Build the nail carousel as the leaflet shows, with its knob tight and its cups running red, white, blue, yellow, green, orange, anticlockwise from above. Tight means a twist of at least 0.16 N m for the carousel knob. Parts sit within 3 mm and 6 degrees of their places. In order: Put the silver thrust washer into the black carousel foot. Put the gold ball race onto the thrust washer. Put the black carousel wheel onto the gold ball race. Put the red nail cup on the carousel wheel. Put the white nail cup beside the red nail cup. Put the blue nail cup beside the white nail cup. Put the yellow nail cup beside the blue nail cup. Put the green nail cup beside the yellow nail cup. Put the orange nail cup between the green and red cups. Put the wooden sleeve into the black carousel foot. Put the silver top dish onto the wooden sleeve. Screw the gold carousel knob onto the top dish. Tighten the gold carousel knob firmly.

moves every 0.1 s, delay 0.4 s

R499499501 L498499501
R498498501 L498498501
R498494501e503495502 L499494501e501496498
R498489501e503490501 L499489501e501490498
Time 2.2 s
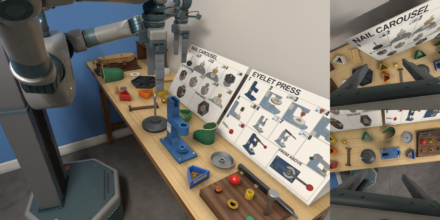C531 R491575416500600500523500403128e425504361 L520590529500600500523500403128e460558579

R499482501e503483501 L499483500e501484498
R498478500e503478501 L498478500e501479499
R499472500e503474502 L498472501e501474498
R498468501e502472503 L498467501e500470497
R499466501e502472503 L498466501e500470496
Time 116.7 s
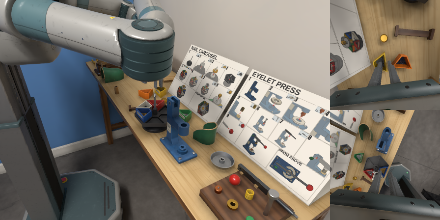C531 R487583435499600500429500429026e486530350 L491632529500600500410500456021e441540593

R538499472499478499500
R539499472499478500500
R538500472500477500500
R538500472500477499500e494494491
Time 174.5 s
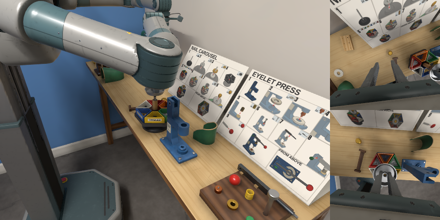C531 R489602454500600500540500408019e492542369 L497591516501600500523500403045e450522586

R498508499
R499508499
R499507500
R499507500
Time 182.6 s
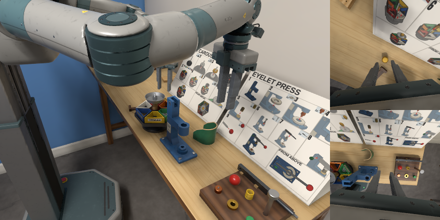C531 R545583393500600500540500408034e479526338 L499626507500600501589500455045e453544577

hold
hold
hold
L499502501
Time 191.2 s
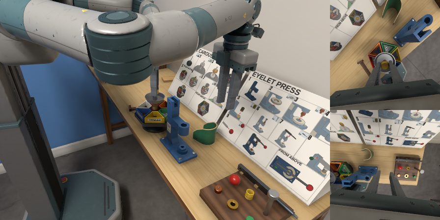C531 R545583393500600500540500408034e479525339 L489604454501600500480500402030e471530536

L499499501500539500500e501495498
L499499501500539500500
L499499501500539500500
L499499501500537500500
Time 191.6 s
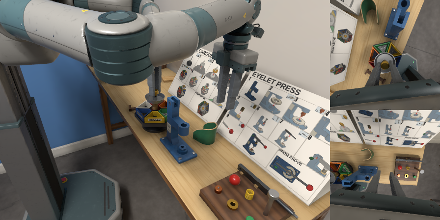C531 R545583393500600500540500408034e479525339 L489604454500600500438500421030e471529536

L499499501500532500500
L499499501500521500500
L499499501500511500500
hold
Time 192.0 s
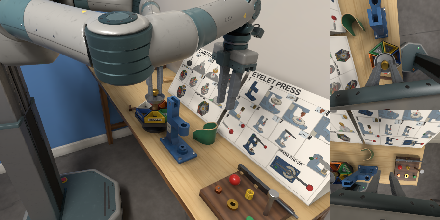C531 R545583392500600500540500408034e479525339 L489604454500600499410500457030e472527536

hold
hold
L499500501500508500500
L499501501500517500500
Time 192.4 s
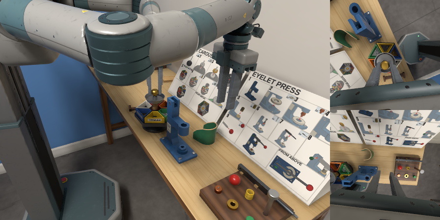C531 R545583393500600500540500408034e479525339 L489604453500600499401500486030e472527536

L499501501500529500500e501496496
L499501501500537500500
L499501501501543500500
L499501501501546500500
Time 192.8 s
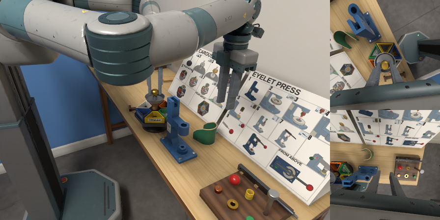C531 R545583393500600500540500408034e479525339 L489604453500600499401500488030e472527536

L499501501501547500500
L499501501500547500500
L499501501500546500500
L499501501500546500500e501496496
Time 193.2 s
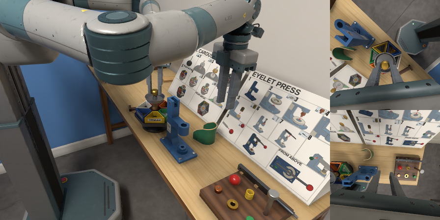C531 R545583393500600500540500408034e479525339 L489604453500600500406500533030e472525536

L499501501500547500500
L499501501500547500500
L499500501501547500500
L499500501501547500500
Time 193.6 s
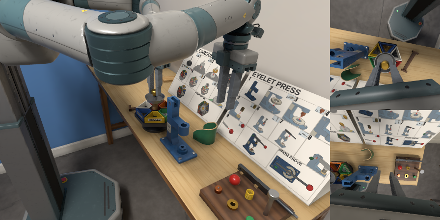C531 R545583393500600500540500408034e479525339 L489605453500600500437500577030e472524536

L499500501500547500500
L499500501500546500500
L499500501500546500500e501497496
L499500501500546500500
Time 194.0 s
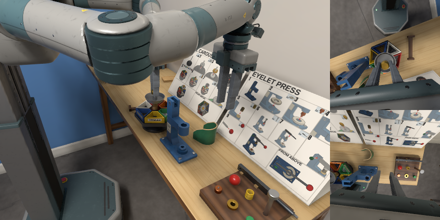C531 R545583393500600500540500408034e479525339 L489605453500600500480500598030e472523536

L499500501500547500500
L498500501500546500500
R499499501 L498500501500541500500
L498500501500534500500
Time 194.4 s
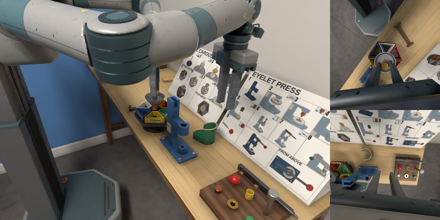C531 R545583393500600500540500408034e479525339 L489605453500600500534500594030e472522536

L498500501500522500500
hold
L499500501500504500500
hold
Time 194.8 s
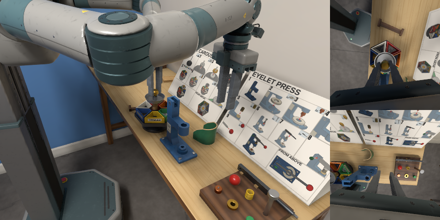C531 R545583392500600500540500408034e479525339 L489605453500600500577500564030e472522536

hold
hold
L499500501500500500515
L499500501500500500511
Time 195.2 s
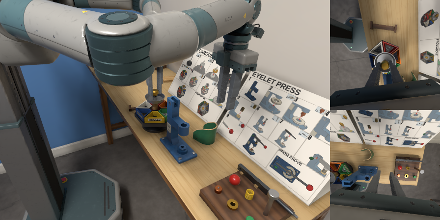C531 R545583393500600500540500408034e479525339 L489605453500600500588500547030e472522536

hold
hold
L498499500500496500500e500497498
Re502501503 L498498500500488500500
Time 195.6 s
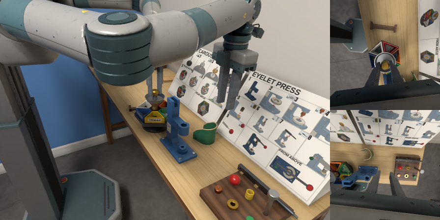C531 R545584393500600500540500408034e479525339 L489605453500600500588500547041e472522536

L498498501500473499500
L499499501500456499500
L500498501500442500500e500501499
L499499501500435500500
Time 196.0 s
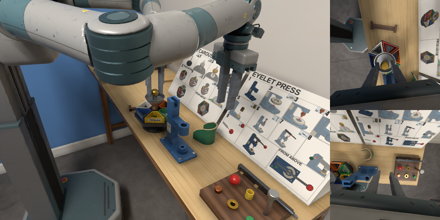C531 R545583393500600500540500408034e479524338 L489605453500600501586500551041e472521535

L498499501500432500500
L498499501500431500500
L499499501500431500500e500505499
L499499501500431500500
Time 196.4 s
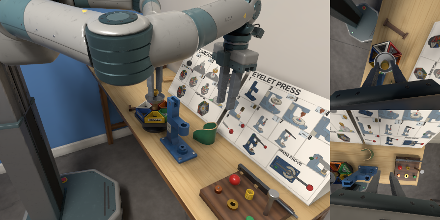C531 R545583393500600500540500408034e479525339 L489605453500600501551500586041e472522536

L499499501500431499500
L498499500500432499500
L498499500500432500500e500505499
L498499501500432500500
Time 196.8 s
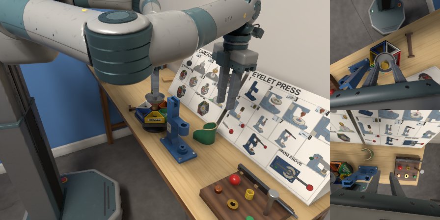C531 R545584393500600500540500408034e479525339 L489605453499600500473499596041e472523536

L499499501500431500500
L499499501500431500500
L498499500500431500500
L498499501500431500500e499506500
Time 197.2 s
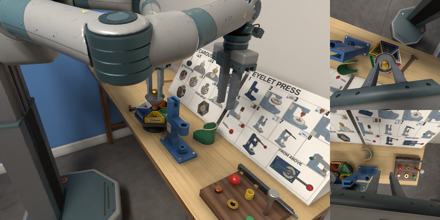C531 R545584393500600500540500408034e479525339 L489605453500600500412500547041e472525536

L498499501500431500500
L499499501500431500500
L499500500500432500500
L499499500500432499500e500507498
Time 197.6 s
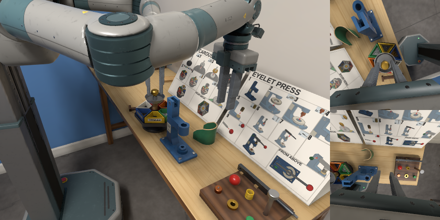C531 R545583393500600500540500408034e479525339 L489605453500600500409500458041e472527536

L498499501500432499500
L498499501500431499500
L498499501499431500500e499508500
L499499501499431500500
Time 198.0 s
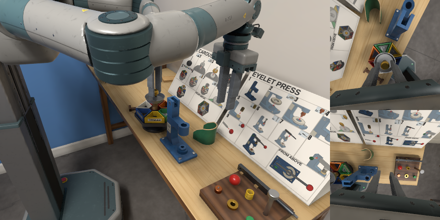C531 R545584393500600500540500408034e479525339 L489605453500600500458500409041e471529536

L499499501500431500500
L499499501500431500500
L498499500500437500500
L498499501500447499500
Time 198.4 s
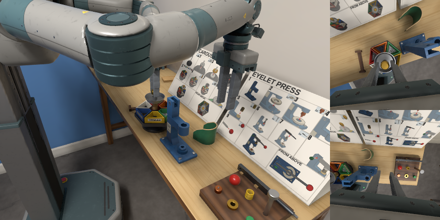C531 R545583393500600500540500408034e479525339 L489605453501600500537500407041e471532536

L499499501500460499500e499505499
L499499501500473499500
L499499501500483500500
hold
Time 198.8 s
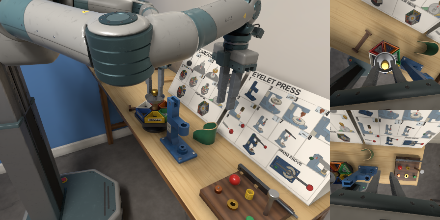C531 R545584393500600500540500408034e479525339 L489605453500600501592500460041e471535536

hold
hold
L498499500500500500494
hold
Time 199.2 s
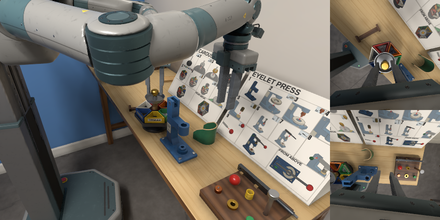C531 R545584393500600500540500408034e479525339 L489605453501600501600500492041e470536536

hold
L499499501500500500494
hold
L499499501499500500494
